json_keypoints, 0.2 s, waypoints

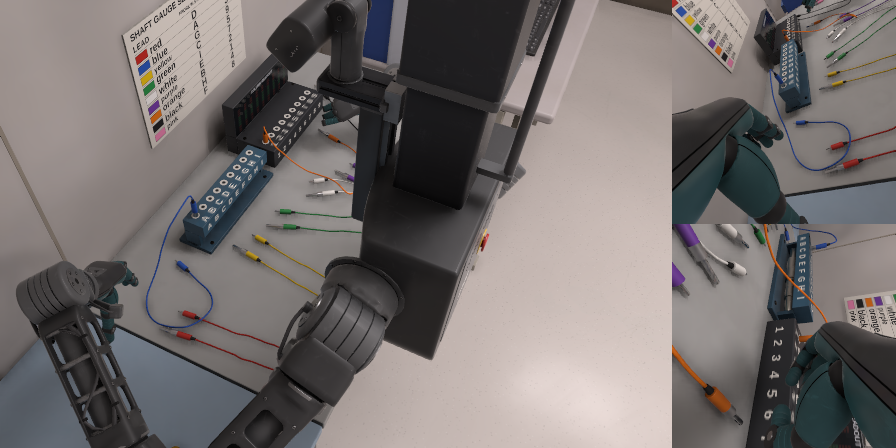R 420 -518 73, 67 -17 -72, 35 93 11, 12, tips 17 28 106, 17 66 108, 6 44 74, -10 40 66. L 444 287 226, 0 0 -100, -34 94 0, 96, tips 15 12 123, 21 -106 124, 4 -106 125, -13 -107 122. Base. Camera -126 666 1148, 26 -60 -76, -90 -43 3
{"right": {"points": [339.7, -497.4, 160.2, 414.4, -532.7, 71.8, 425.7, -502.7, 75.2], "thumb": [17.5, 27.8, 106.1], "index": [17.3, 66.5, 107.6], "middle": [6.0, 43.6, 74.0], "ring": [-9.7, 40.2, 66.5]}, "left": {"points": [444.4, 286.5, 345.6, 424.4, 341.2, 225.8, 464.4, 232.3, 225.5], "thumb": [15.0, 12.0, 123.1], "index": [21.1, -105.7, 124.2], "middle": [4.0, -106.2, 125.3], "ring": [-12.5, -106.9, 121.5]}, "base": [0.0, 0.0, 0.000]}

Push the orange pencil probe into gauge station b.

{"right": {"points": [335.8, -496.8, 133.9, 418.3, -534.2, 53.5, 427.5, -503.0, 55.0], "thumb": [17.7, 27.8, 106.2], "index": [17.1, 66.4, 107.5], "middle": [6.0, 43.8, 74.3], "ring": [-10.5, 40.1, 66.7]}, "left": {"points": [444.2, 286.5, 345.5, 424.2, 341.3, 225.6, 464.2, 232.4, 225.3]}}
